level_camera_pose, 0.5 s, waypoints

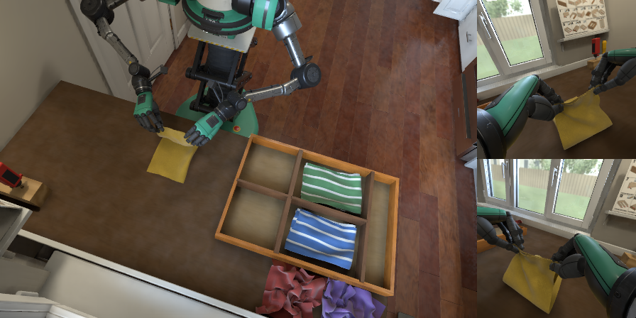R -226 912 610, 44 77 -46, -16 -44 -89, 0, tips 16 39 125, 21 51 126, 2 50 126, -12 47 122, -28 49 109. L -120 913 575, -62 77 -11, 38 43 82, 0, tips 16 -39 124, 22 -49 125, 5 -51 126, -13 -47 122, -28 -49 109. Base. Camera 1764, 6 88 47, 100 -7 0
R444728402544577454484456411000t500500500i500500500m500500500r500500500l500500500 L470728394438577489538543582000t500500500i500500500m500500500r500500500l500500500 B500500500

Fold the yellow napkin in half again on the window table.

R443729400546579459483462409000t503531486i498480491m503490495 L469730391439579494539537584000t503471486i497517492m500509495r500499500l500499500
